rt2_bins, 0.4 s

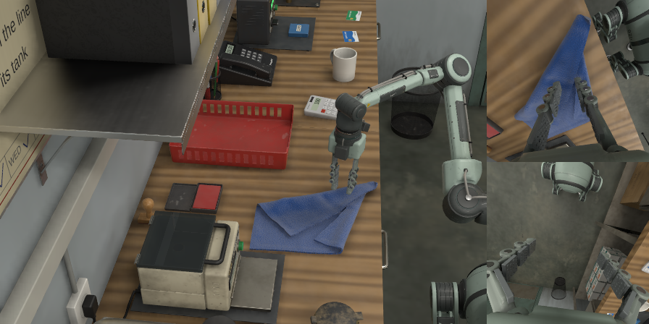R 481 29 242, 0 0 -100, 0 100 0, 116. L 133 518 81, 0 2 -100, -32 -95 -2, 29. Camera -1293 550 1256, 78 13 -61, 14 -99 -3

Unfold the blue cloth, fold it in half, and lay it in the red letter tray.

0 128 128 128 128 128 128 0 83 172 124 124 127 27 184
